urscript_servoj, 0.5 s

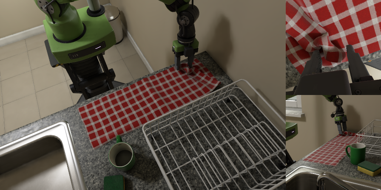R joints -51 64 15 70 32 38 47, 364 405 948, 21 -5 -98, -21 -98 0, 48. Torso joints 328. Camera 772 44 1598, -47 17 -87, 43 90 -5
servoj([-0.8924, 1.1167, 0.2572, 1.2141, 0.5564, 0.6621, 0.8245])
rq_move(124)
set_torso([0.328])

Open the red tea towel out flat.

servoj([-0.8892, 1.1212, 0.2573, 1.2134, 0.5536, 0.6565, 0.8244])
rq_move(232)
